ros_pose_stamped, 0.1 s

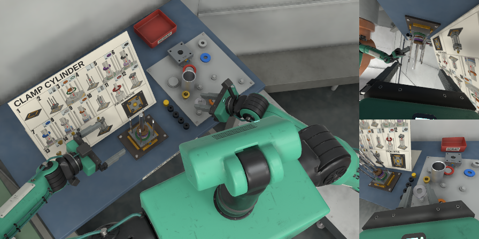R 476 -201 87, 67 47 -57, 58 -82 1, 36. L 463 134 138, 26 -94 -21, 96 26 0, 110. Base. Camera -90 230 1436, 36 -22 -91, -46 -89 4
right_pose: {position: {x: 0.4756, y: -0.2010, z: 0.0865}, orientation: {x: -0.844, y: -0.270, z: -0.443, w: 0.136}}
right_gripper: {position: 0.0361}
left_pose: {position: {x: 0.4635, y: 0.1336, z: 0.1378}, orientation: {x: 0.471, y: 0.617, z: -0.383, w: 0.500}}
left_gripper: {position: 0.1095}
base: {forward: 0.0000, left: 0.0000, turn_left: 0.000}

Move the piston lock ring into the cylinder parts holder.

right_pose: {position: {x: 0.4752, y: -0.2036, z: 0.0577}, orientation: {x: -0.845, y: -0.269, z: -0.442, w: 0.135}}
right_gripper: {position: 0.0265}
left_pose: {position: {x: 0.4638, y: 0.1336, z: 0.1376}, orientation: {x: 0.471, y: 0.617, z: -0.383, w: 0.500}}
base: {forward: 0.0000, left: 0.0002, turn_left: 0.000}
